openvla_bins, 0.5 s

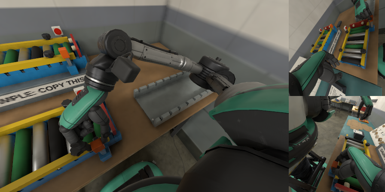R -116 111 247, 13 86 49, -86 35 -38, 9, tips 16 30 124, 16 63 126, 7 45 63, -10 43 56, -22 42 50. L -473 149 56, -9 63 77, -23 74 -63, 24, tips 15 -27 124, 21 -66 125, 4 -66 125, -13 -67 122, -28 -69 110. Base. Head -32 42. Camera 1246, 9 -63 -77

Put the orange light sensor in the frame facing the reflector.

128 130 130 128 128 128 0 128 128 128 128 128 128 128 128 128 128 128 128 128 128 128 128 128 128 128 128 128 64 128 128 128 128 128 128 128 128 128 128 128 128 128 128 128 128 128 128 128 128
